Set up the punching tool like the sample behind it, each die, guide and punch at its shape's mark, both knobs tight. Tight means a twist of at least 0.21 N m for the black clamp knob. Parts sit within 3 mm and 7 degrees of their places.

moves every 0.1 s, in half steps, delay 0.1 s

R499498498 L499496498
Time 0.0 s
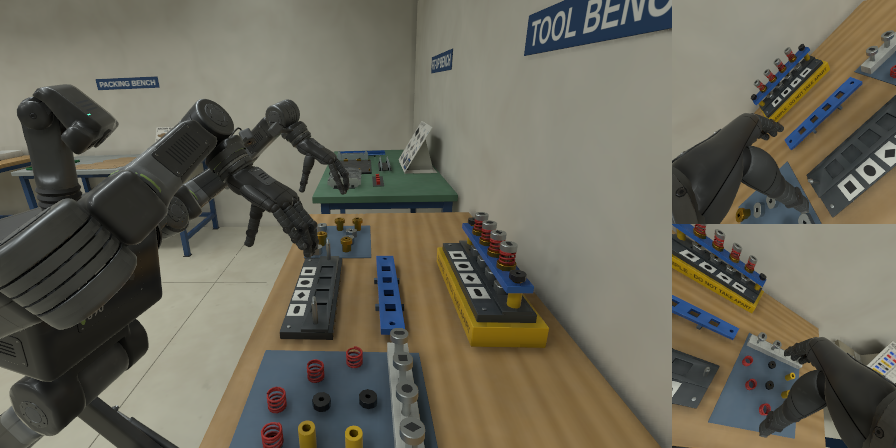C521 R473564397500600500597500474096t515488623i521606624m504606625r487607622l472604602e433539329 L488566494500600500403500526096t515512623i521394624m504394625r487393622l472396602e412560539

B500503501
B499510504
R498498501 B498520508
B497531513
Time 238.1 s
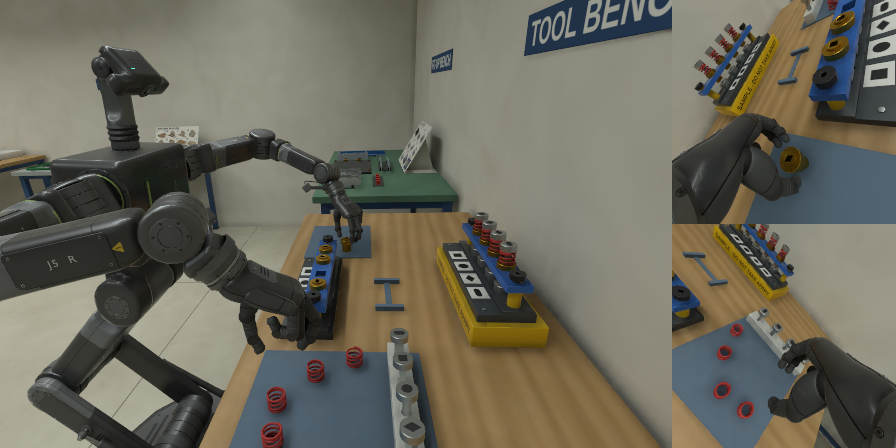C521 R476586359500600500598500522044t515517624i524576625m507576625r490541567l479540559e378548337 L504619532501600500435501576052t515487624i524420625m506420625r491459566l479461559e430549595

L500508500
L500502500
hold
Lt500494500i500506500m500506500
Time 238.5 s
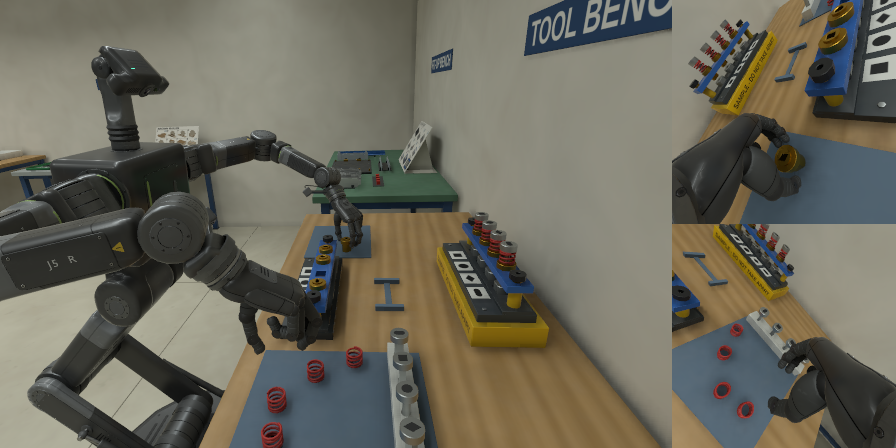C521 R476586359500600500598500522044t515517624i524576625m507576625r490541567l479540559e378548337 L504621531501600500435500576052t515487624i524420625m506420625r491459566l479461559e431550595

Lt500489500i500511500m500511500
Lt500488500i500512500m500512500
Lt500498500i500502500m500502500
Lt501490498i499503499m500503498r499500499l500500499
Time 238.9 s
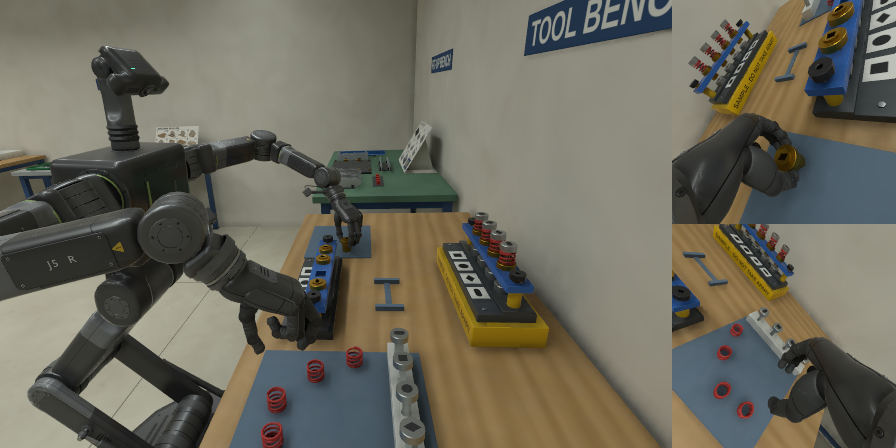C521 R476586359500600500598500522044t515517624i524576625m507576625r490541567l479540559e378548337 L504621531501600500435501576036t515480625i524429626m506429626r491459566l479461559e431550595

Lt502479494i498508497m499508496r499500497l500500497
Lt502473492i498512496m499512495
Lt502476493i499513497r500500497l501500497
Lt501474493i499516497m500514496r500500497
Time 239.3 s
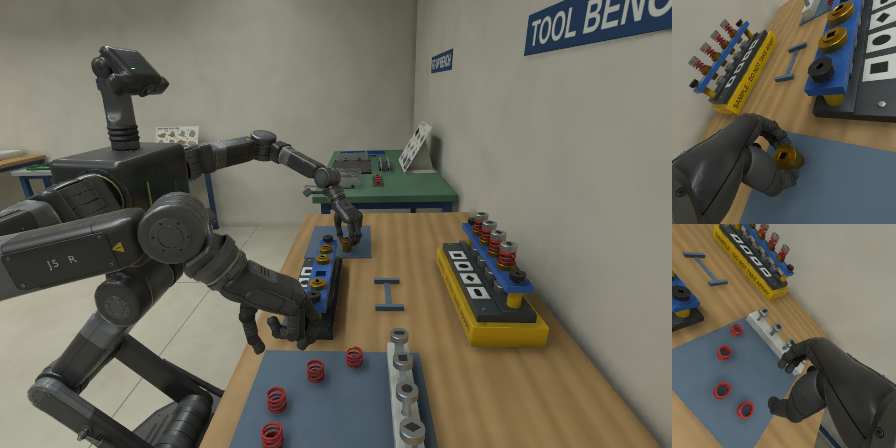C521 R476586359500600500598500522044t515517624i524576625m507576625r490541567l479540559e378548337 L504621532501600500435500576032t516477624i524429625m506430624r490460563l479461556e431550595

Lt501474492l501499498
Li498515496m500513496r500500497l500500498
L498494500l500500498
L498486500r500499497l500500498
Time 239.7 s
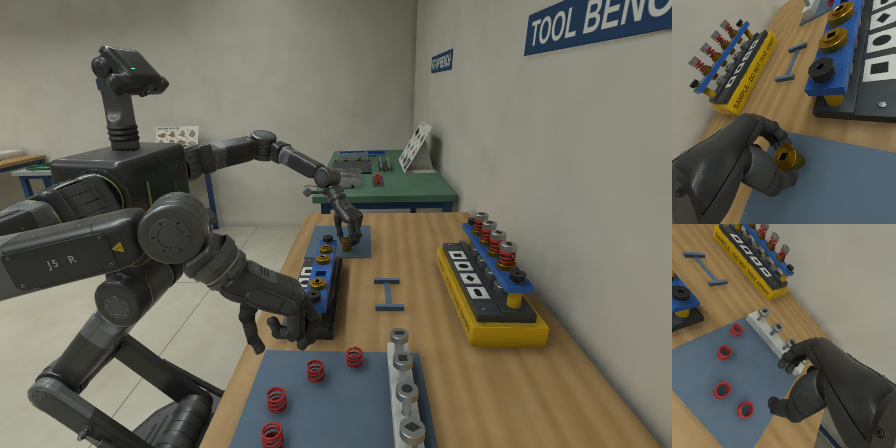C521 R476586359500600500598500522044t515517624i524576625m507576625r490541567l479540559e378548337 L504621531501600500435500576032t515477624i524430625m506430625r490460559l479460554e431550595

L498470500e498480500
L498458502e494476503
L498450500r500499499l500499499e494480503
L498462500
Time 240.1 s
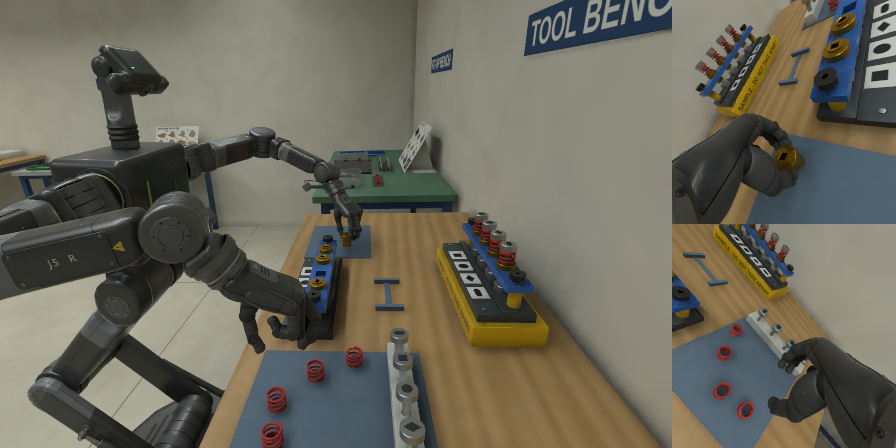C521 R476586359500600500598500522044t515517624i524576625m507576625r490541567l479540559e378548337 L504615532501600500435500576032t515477624i524430625m506430625r490459557l479460552e430546595

hold
Lr500499499l500499499
hold
hold
L498470500500496500500
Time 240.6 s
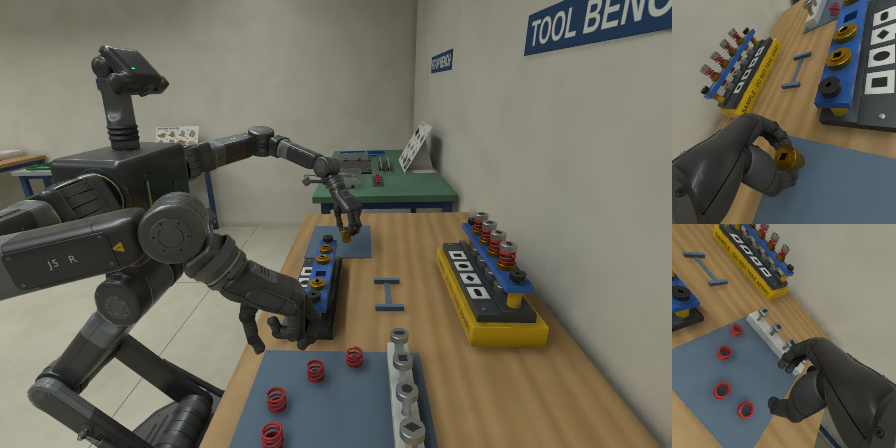C521 R476586359500600500598500522044t515517624i524576625m507576625r490541567l479540559e378548337 L504612531501600500435500576032t515477624i524430625m506430625r490458556l478458551e430546596

L498442500500492500500
L497412492500486500500
L491408477500482500500
L483418448500478500500e506456487
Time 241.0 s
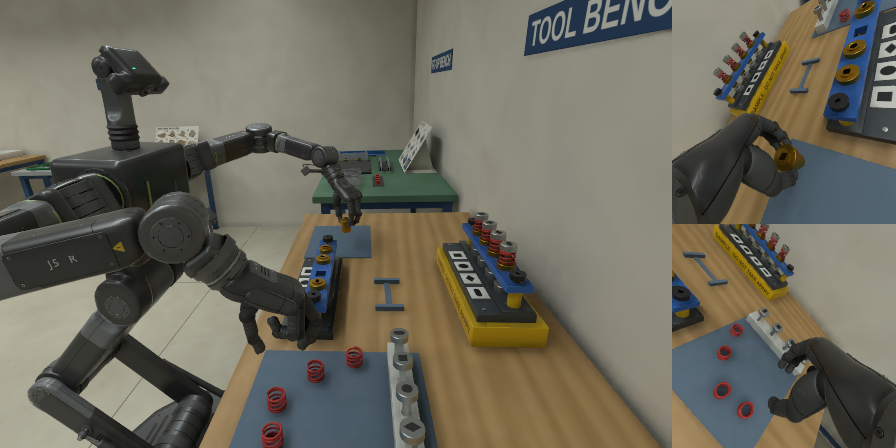C521 R476586359500600500598500522044t515517624i524576625m507576625r490541567l479540559e378548337 L504598530501600500429501570032t515477624i524430625m506430625r490458556l478458551e428541596

L477446420500476500500e521454475
L475474400500474500500
L473490393500470500500
L473500393500468500500
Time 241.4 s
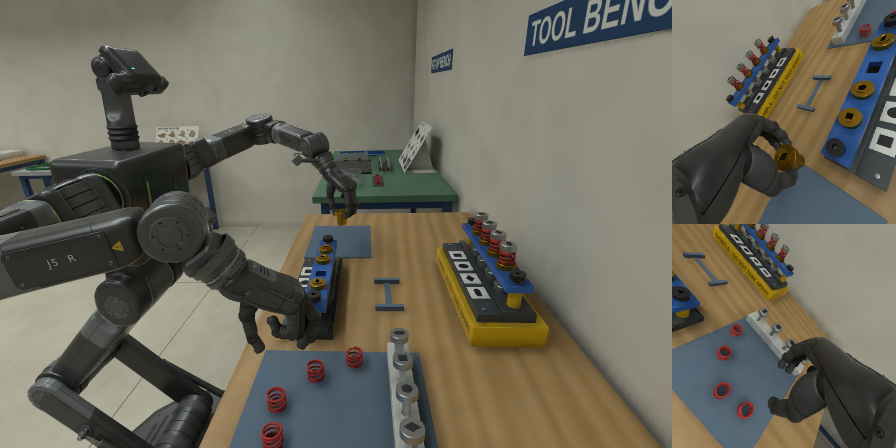C521 R476586359500600500598500522044t515517624i524576625m507576625r490541567l479540559e378548337 L500592512501600500418500557032t515477624i524430625m506430625r490458556l478458551e434533589

L473500389500468500500e561466425
L473500391498468500500e563468411
L473502393498468500500e560470403
L473500393500470500500e558478393
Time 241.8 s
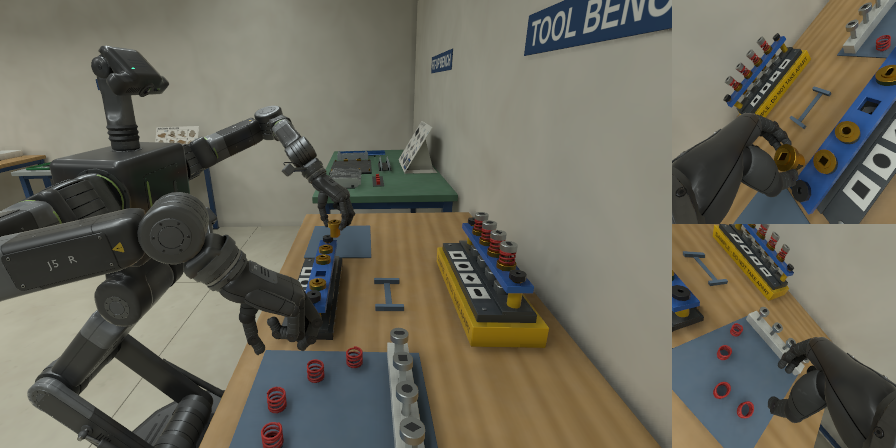C521 R476586359500600500598500522044t515517624i524576625m507576625r490541567l479540559e378548337 L495592490500600500407500538032t515477624i524430625m506430625r490458556l478458551e446527573

L471500391500470500500e553480386
L472500393500472500500e545482381
L472502395498474498500e536488378
L473506405498480498500e527498385
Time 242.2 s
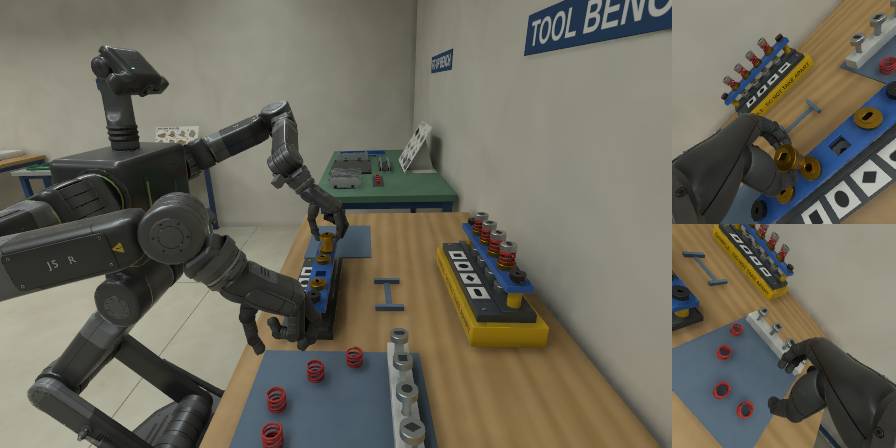C521 R476586359500600500598500522044t515517624i524576625m507576625r490541567l479540559e378548337 L490593468501600501402500519032t515477624i524430625m506430625r490458556l478458551e456524549

L475512419500484500500e519504403
L483520446500490500500e512508426
L490524473
L497518494
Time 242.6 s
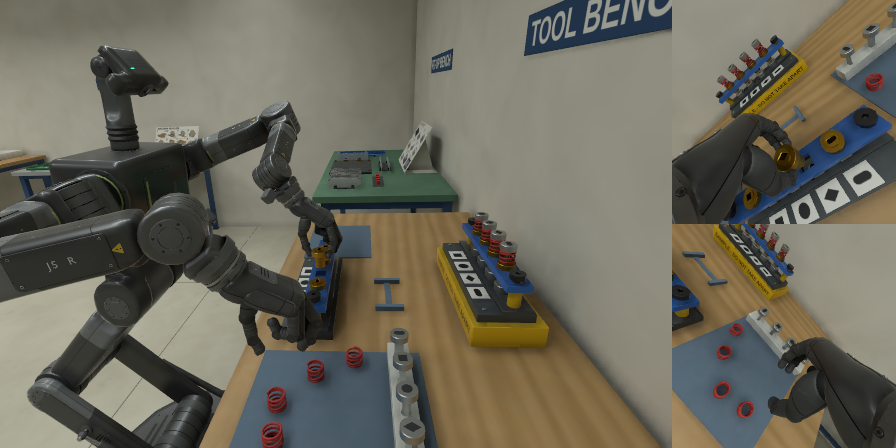C521 R476586359500600500598500522044t515517624i524576625m507576625r490541567l479540559e378548337 L486597455501600501401501512032t515477624i524430625m506430625r490458556l478458551e458525535

hold
hold
hold
hold
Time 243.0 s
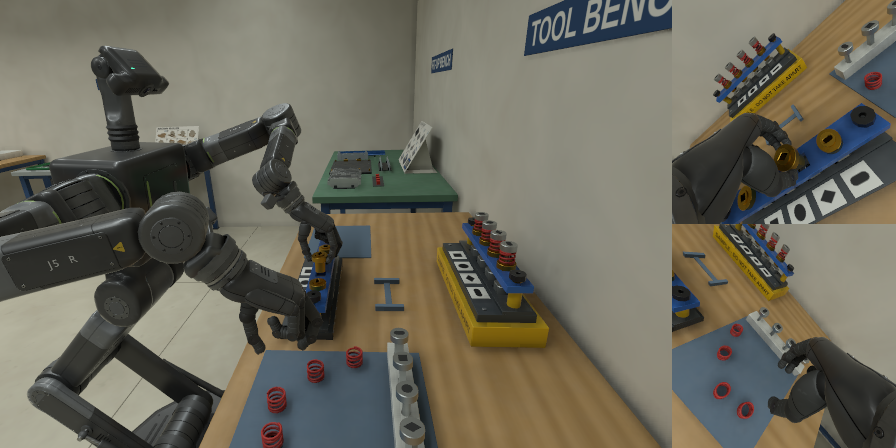C521 R476586359500600500598500522044t515517624i524576625m507576625r490541567l479540559e378548337 L486599455501600500401501512032t515477624i524430625m506430625r490458556l478458551e459526535

L498500500500498500500
L498502502
L496504503
L496502503
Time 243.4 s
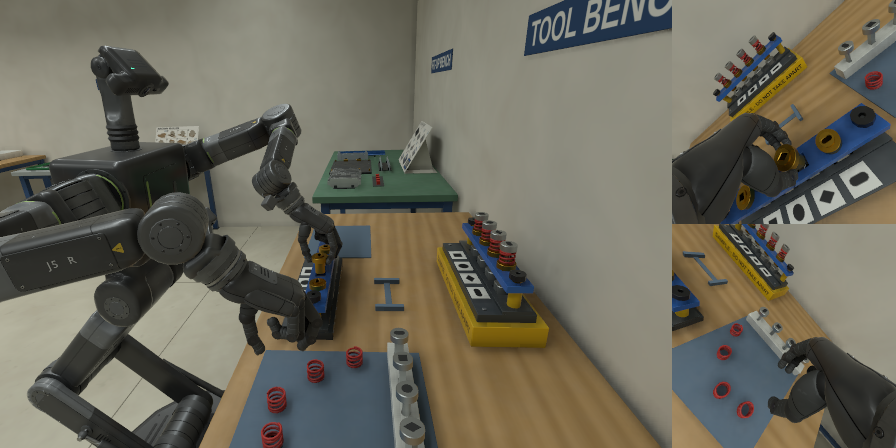C521 R476586359500600500598500522044t515517624i524576625m507576625r490541567l479540559e378548337 L486600455501600500401501511032t515477624i524430625m506430625r490458556l478458551e459526534

L498504500
L500504498
L500502500
L502498502
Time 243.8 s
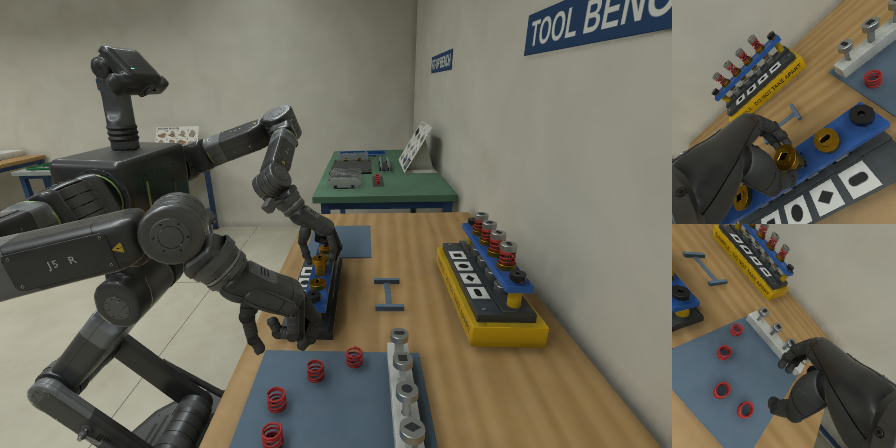C521 R476586359500600500598500522044t515517624i524576625m507576625r490541567l479540559e378548337 L486601455501600501401501511032t515477624i524430625m506430625r490458556l478458551e459527533

L501498506
L499498508
L495498507
L495498505
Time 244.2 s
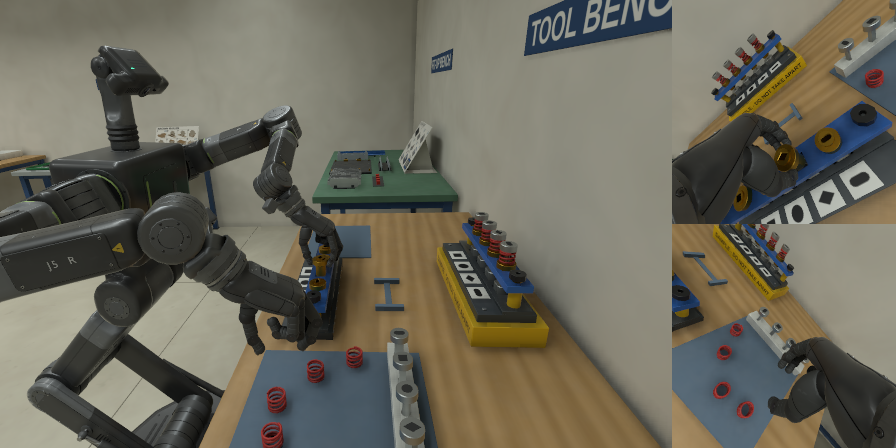C521 R476586359500600500598500522044t515517624i524576625m507576625r490541567l479540559e378548337 L487601455501600500401501511032t515477624i524430625m506430625r490458556l478458551e459527534

L494498501
L494498497
L497498496
L500500498
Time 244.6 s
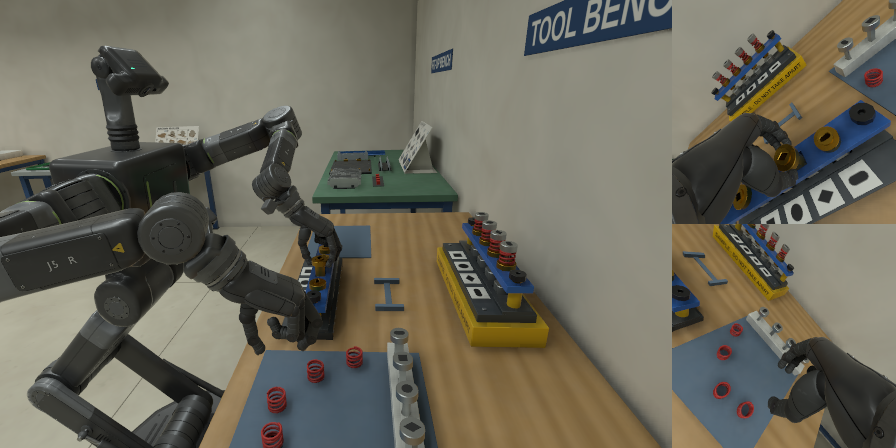C521 R476586359500600500598500522044t515517624i524576625m507576625r490541567l479540559e378548337 L486601455501600501401501511032t514477624i524430625m506430625r490458556l478458551e459528533

L500500502
L499500504498500500500
L499500504
L498502502t504473492
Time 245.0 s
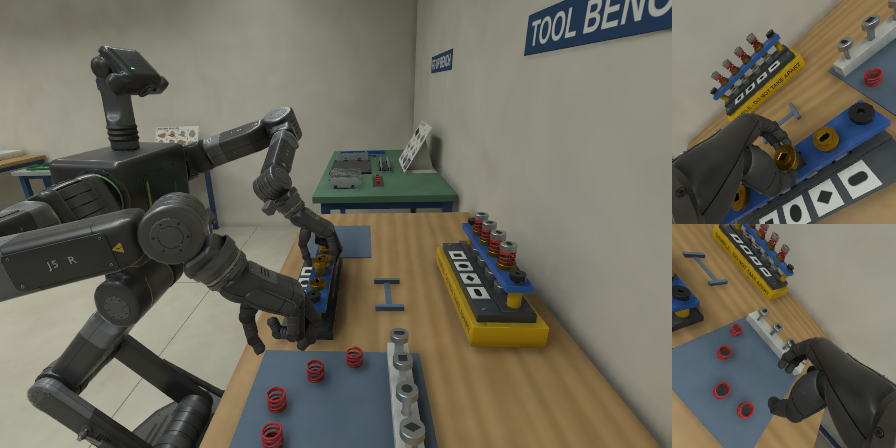C521 R476586359500600500598500522044t515517624i524576625m507576625r490541567l479540559e378548337 L486602455500600500401500511032t514477624i524430625m506430625r490458556l478458551e460528534

hold
hold
hold
L498506502
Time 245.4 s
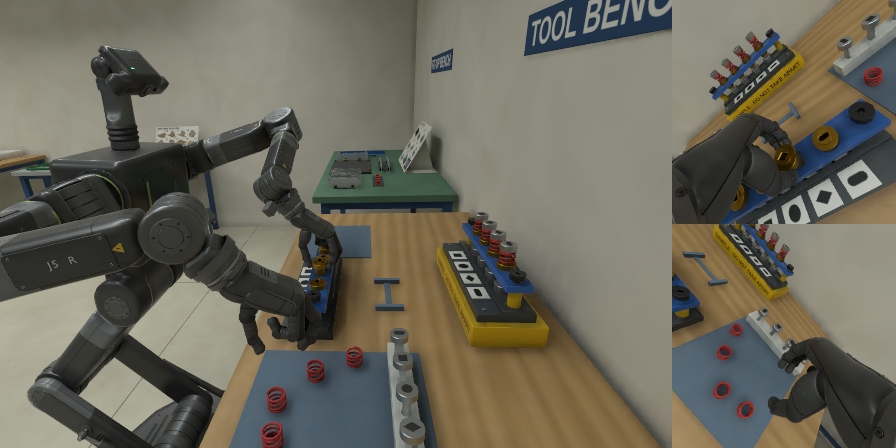C521 R476586359500600500598500522044t515517624i524576625m507576625r490541567l479540559e378548337 L486603455500600500401500511032t515477624i524430625m506430625r490458556l478458551e460529534

L498518502
L498522502
L498516502t502479494i498511497m500509497
L498506500t500493498i499504499m500503499
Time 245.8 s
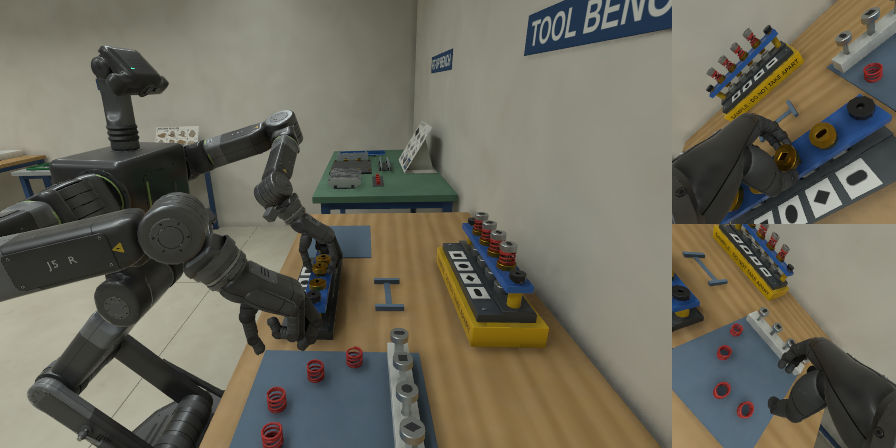C521 R476586359500600500598500522044t515517624i524576625m507576625r490540567l478540559e378548337 L486607455500600500401500511032t515477624i524430625m506430625r490458556l478458551e460531533

Lt500501500i500499500m500499500
Li500498500l501500500
Lt501501500i500498500m500498500
Lt501501500i500497500m500497500
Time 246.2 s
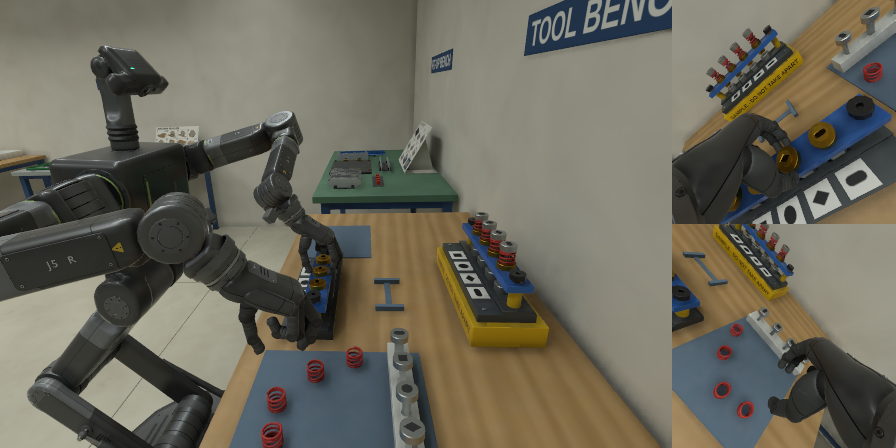C521 R476586359500600500598500522044t515517624i524576625m507576625r490540567l478540559e378548337 L486607455501600500401501511036t515480624i524429625m505429625r491458556l477458551e460531533

Lt501505500i500493500m500494500r500500501l501501501
Lt500507500i500491500m501491500r500501505l501501504
Lt500505500i500494500m501494500r500502506l501501504
Lr499502506l501501505
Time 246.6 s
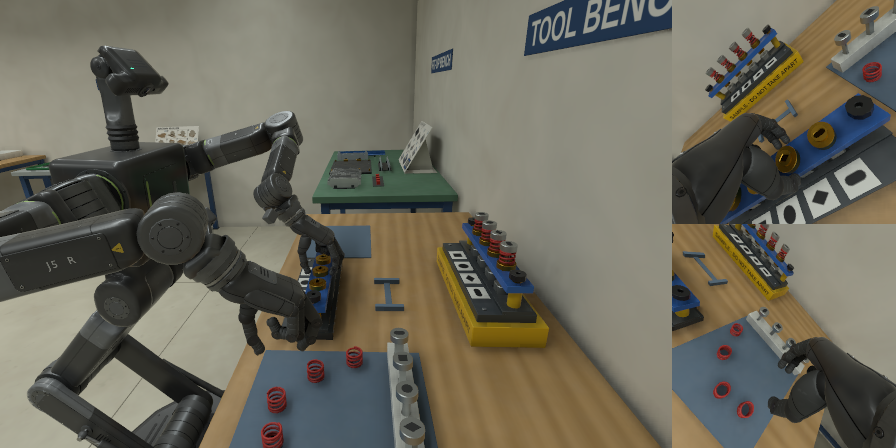C521 R476586359500600500598500522044t515517624i524576625m507576625r490541567l479540559e378548337 L486607455500600500401500511050t515486624i524420625m506420625r491459561l478460554e460531533

Lr499500502l501500502
Lr500500502l500500502
Lt500499500r500500502l500500502
hold
Lr500500502
Ll501500501
R496510501t500499500 L499484506e496486501
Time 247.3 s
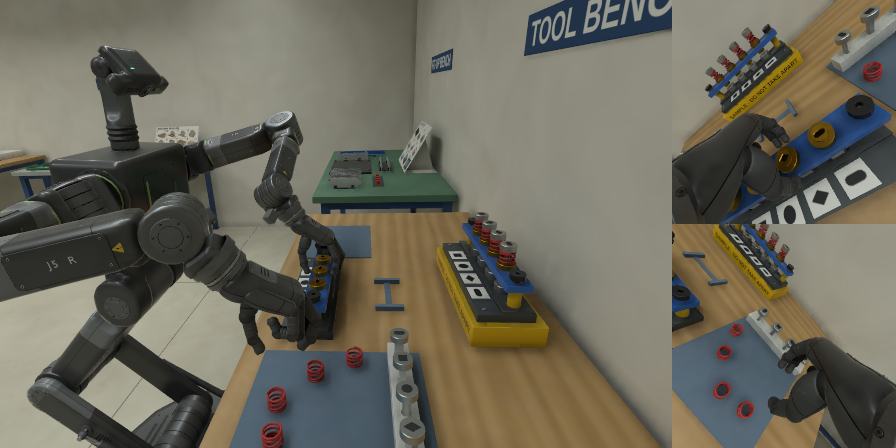C521 R476586359500600500598500522044t515517624i524576625m507576625r490541567l479540559e378548337 L486607455500600500401500511050t515486624i524420625m506420625r490460566l478460559e460531533

R492532497 L500460514l500501501e491472509
R485558492 L501444538500502500500l500501501e485462542
R480578487 L502450574500504500500e481470581
R476592485 L504464606500506500500e474482608
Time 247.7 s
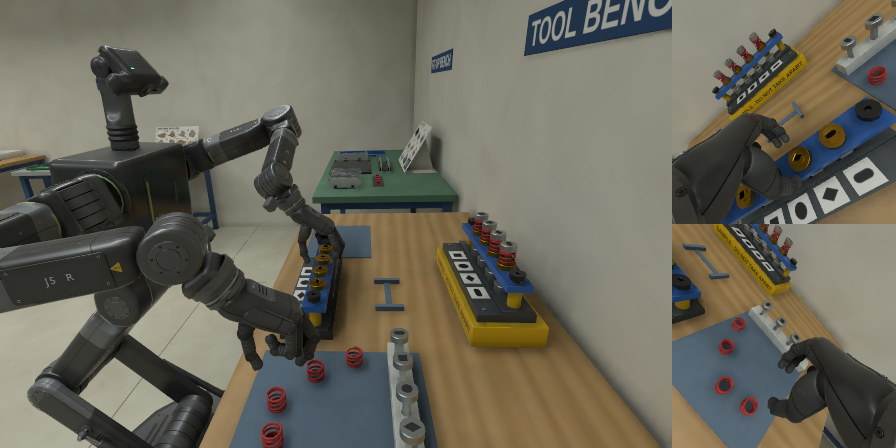C521 R474597357500600500598500522045t515517624i524576625m507576625r490541567l479540559e375550337 L487599462501600500401501512050t515486624i524420625m506420625r490460566l479461560e458525541

R476592487 L506476620500506500500e466490620
R480578489 L506482622500506500500e457496619
R487560492 L504484621500508500500e447502618
R491538495 L504486621500510500500e437508619
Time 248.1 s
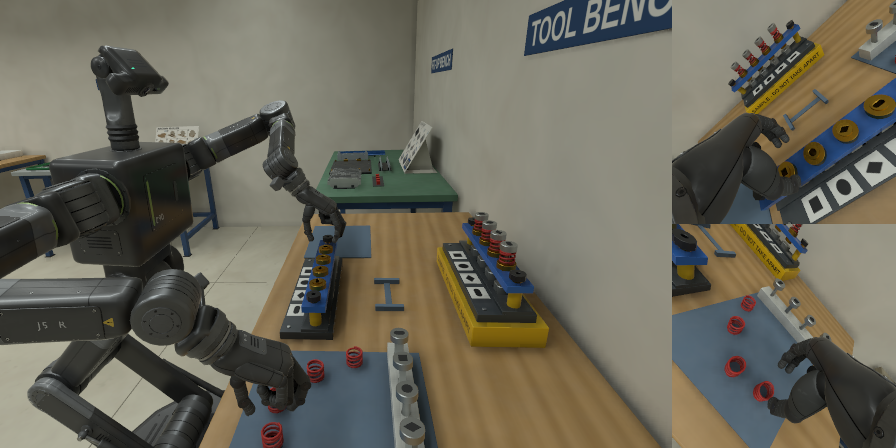C521 R470613355500600500598500522045t515516624i524576625m507576625r490541567l479540559e372552336 L488595486501600500401501517050t515486624i524420625m506420625r490460566l479461560e449525566

L504486621500510502500e430512610
L504484623502510500500
L504486621502510500500
L506486622500510500500
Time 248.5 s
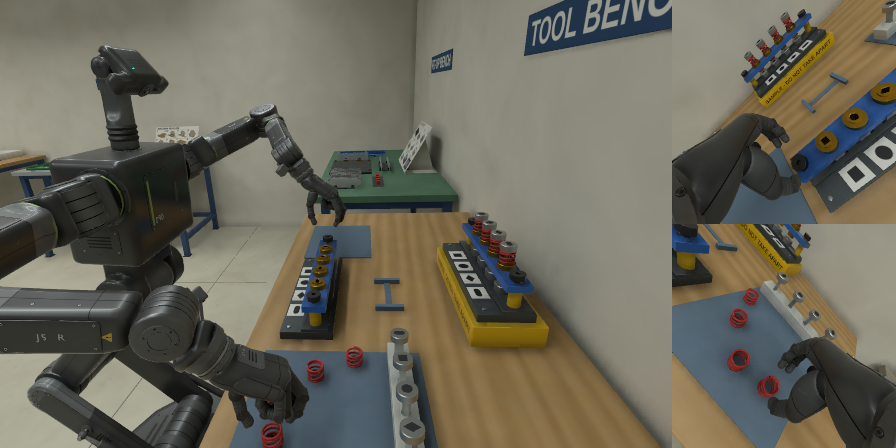C521 R470615354500600500598500522045t515516624i524576625m507576625r490541567l479540559e372552336 L489592509501600500403501524050t515486624i524420625m506420625r490460566l479461560e434528588

L506486620500510502500
L506484622500510500500e410532567
L506484622500510500500
L506484622500508500500
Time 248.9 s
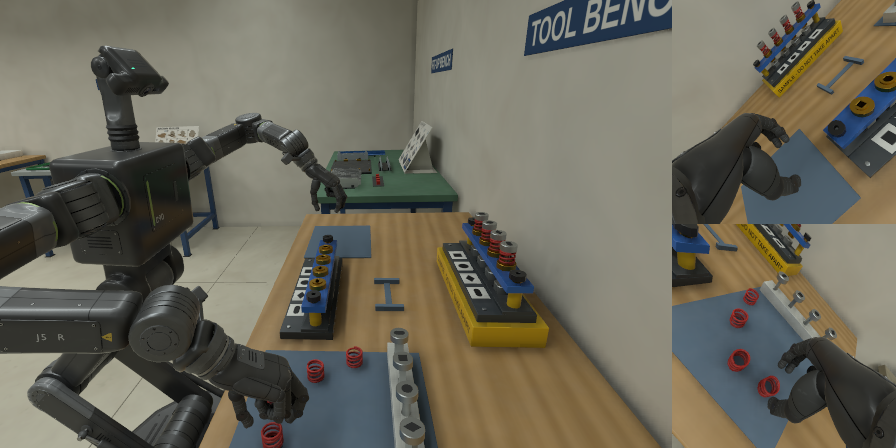C521 R470615354500600500598500522045t515516624i524576625m507576625r490541567l479540559e372553336 L490589533501600500405501530050t515486624i524420625m506420625r490460566l479461560e416536602

L506486622502508500500
L508486620502508500500
L508486618502508500500
L506488602
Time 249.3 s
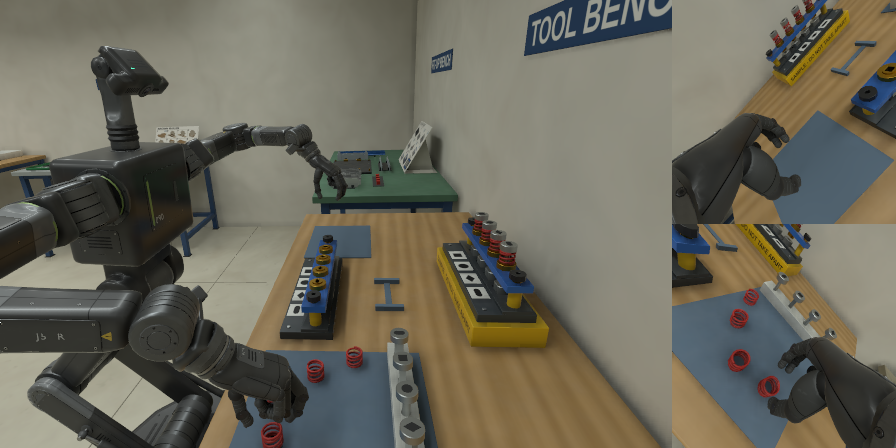C521 R470615355500600500598500522045t515516624i524576625m507576625r490541567l479540559e372553336 L492587557501600500406501535050t515486624i524420625m506420625r490460566l479461560e403544608

L503492580500504500500
L503494550
hold
L503498504
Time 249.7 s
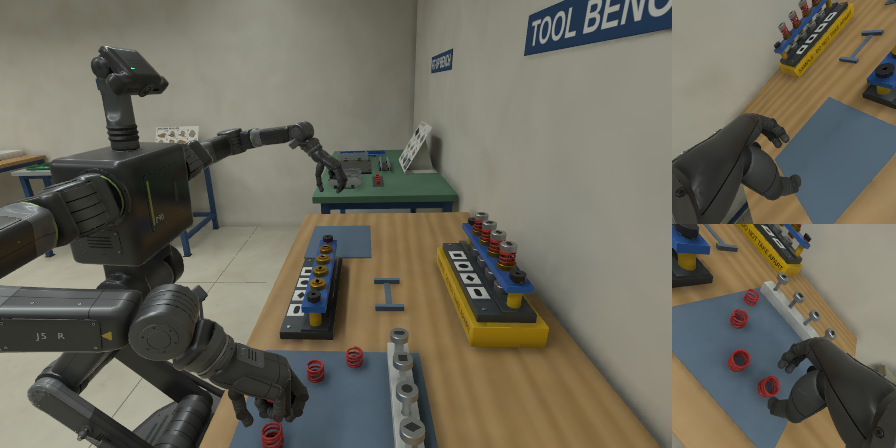C521 R470615355500600500598500522045t515516624i524576625m507576625r490541567l479540559e372553336 L492586569501600499407501537050t515486624i524420625m506420625r490460566l479461560e399547609

hold
hold
L500498500
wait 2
R502500500
hold
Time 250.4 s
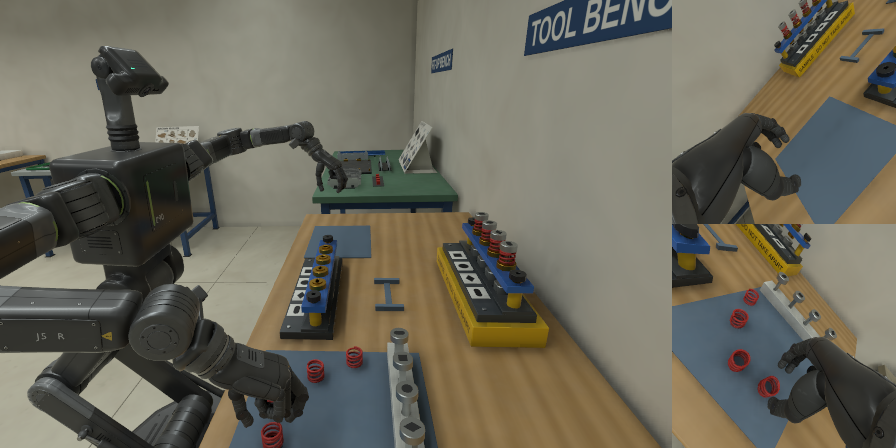C521 R470615355500600500598500522045t515516624i524576625m507576625r490541567l479540559e372552336 L492586569501600500407501537050t515486624i524420625m506420625r490460566l479461560e399547609

hold
hold
R500508500
R500518500
R500528500
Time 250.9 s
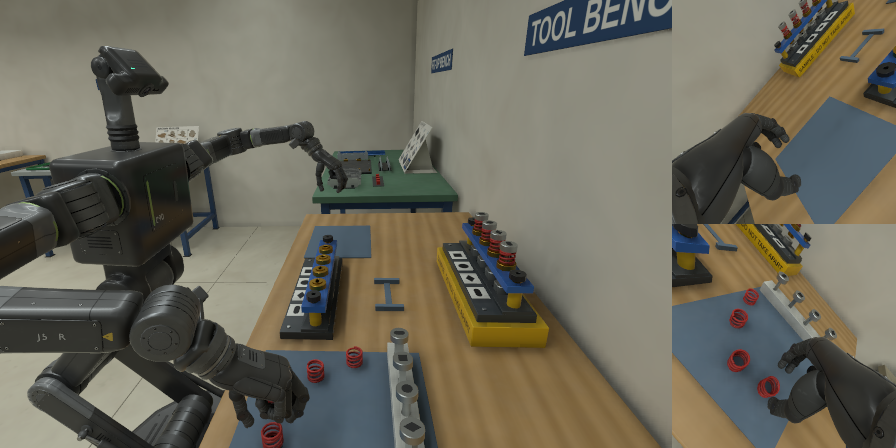C521 R470616354500600500598500522045t515516624i524576625m507576625r490541567l479540559e373553336 L492586569501600500407501537050t515486624i524420625m506420625r490460566l479461560e399547609

R500532500
R500532500
R500528500
R500516500
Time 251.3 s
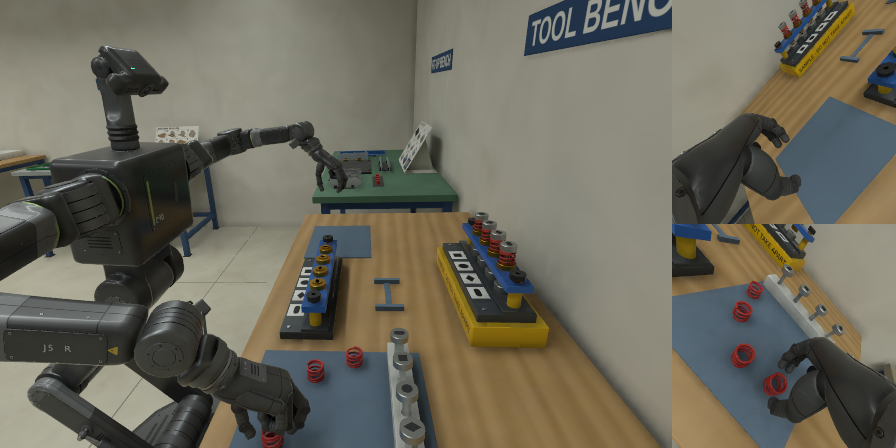C521 R470622355500600500598500522045t515516624i524576625m507576625r490541567l479540559e374553336 L492586569501600500407501537050t515486624i524420625m506420625r490460566l479461560e399547609

R500508500
R500502500
hold
hold
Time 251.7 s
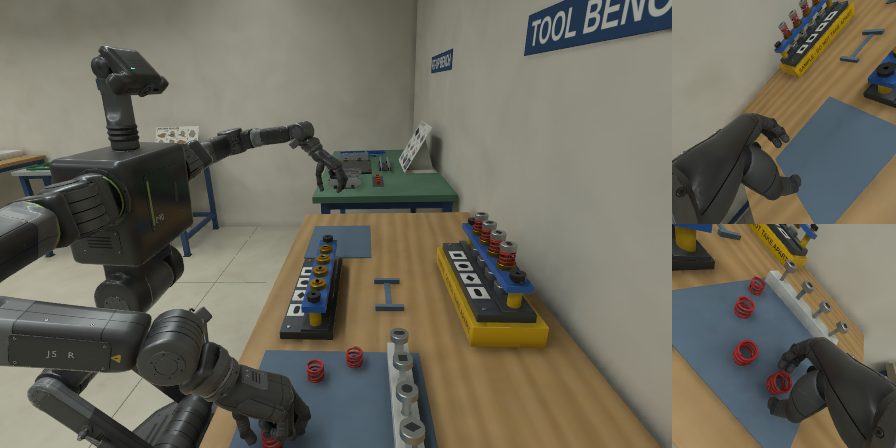C521 R470624355500600500598500522045t515516624i524576625m507576625r490541567l479540559e374553336 L492586569501600500407501537050t515486624i524420625m506420625r490460566l479461560e399547609

Rt500503500i500497500m500497500
Rt500509500i500492500m500491500
Rt500512500i500488500m500488500
Rt500502500i500498500m500499500
